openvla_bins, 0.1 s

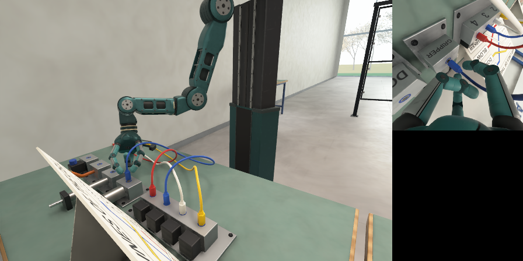R -217 128 633, 18 73 -66, 6 -68 -73, 30, tips 0 29 106, 18 10 152, -17 10 153. Base. Camera 387, -4 -95 -30

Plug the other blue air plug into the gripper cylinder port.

128 128 128 128 128 128 51 128 128 128 128 128 128 128 128 128 128 128 128
